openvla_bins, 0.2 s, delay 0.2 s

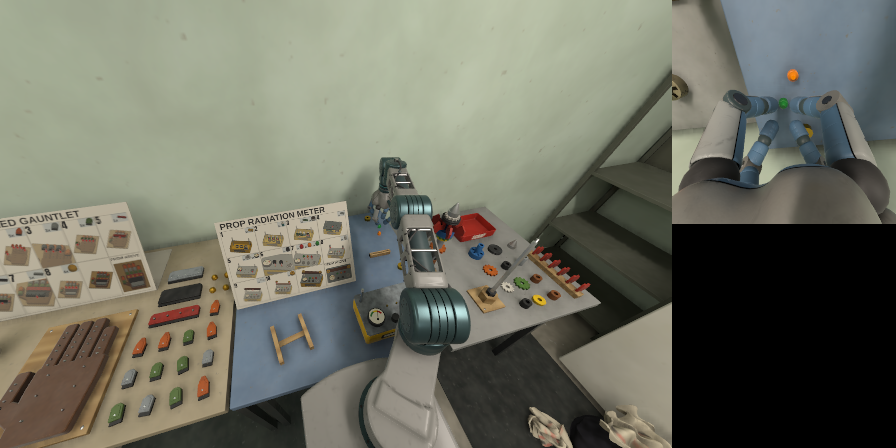R 202 -23 1017, 0 74 68, -80 -41 44, 29, tips 0 -24 157, 24 0 158, 0 24 158, -24 0 158. Base. Camera 724, 0 -74 -68

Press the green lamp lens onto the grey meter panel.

128 135 134 128 128 128 47 128 128 128 128 128 128 128 128 128 128 128 128 128 128 128
